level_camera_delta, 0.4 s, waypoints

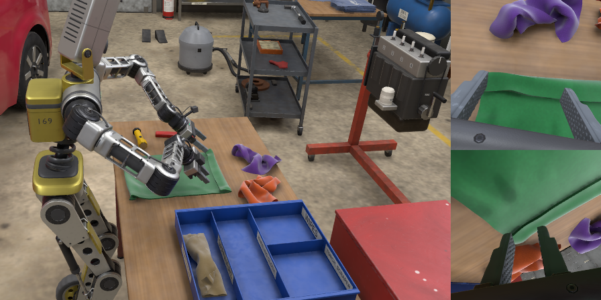R 5 1070 1692, 57 78 27, -8 -28 96, 29. L -12 1045 1910, 74 66 11, 11 4 -99, 87. Base. Camera 1130, 4 49 87, 100 -7 0

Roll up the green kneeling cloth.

R511490505514525522504 L508502504512534512492 B500500500
